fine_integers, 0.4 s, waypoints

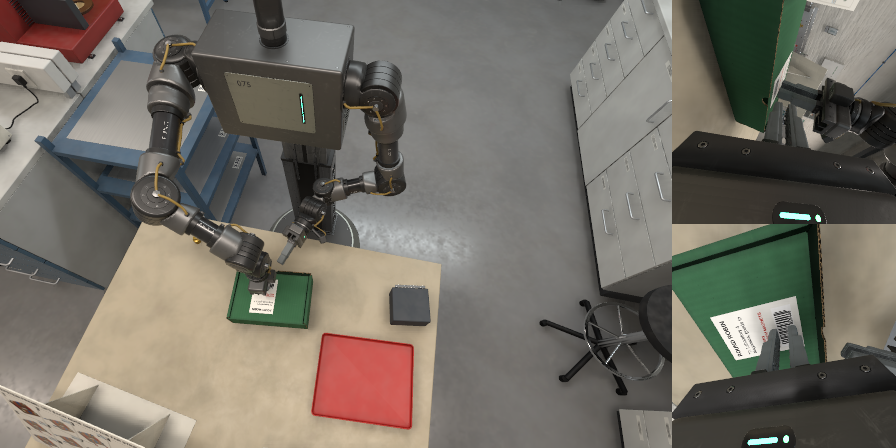R 480 -3 956, 1 0 -100, -99 -11 -1, 13. L 393 28 967, 93 -32 -16, 17 2 99, 6. Base. Camera 755 279 2036, -44 -8 -89, -19 98 0
48041,-282,95623,-23360,20969,-119,1336,39299,2812,96703,14318,11014,8513,627,0,0,0

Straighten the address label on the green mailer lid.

50721,2093,95912,-23292,20886,-274,7016,39250,2841,96723,14316,11013,8506,814,-1,3,0
